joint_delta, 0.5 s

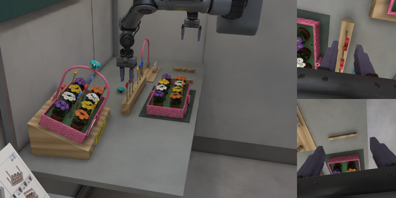R joints 89 104 -101 133 -81 -8 28, 240 -460 282, 0 0 -100, -100 -1 0, 93. L joints 94 16 -124 86 -58 6 70, 507 111 193, 0 0 -100, 100 0 0, 35. Torso joints 629. Base. Camera 92 1612 834, 18 -88 -43, -98 -21 3

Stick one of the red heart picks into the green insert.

L432480483437542471471500 B500500500
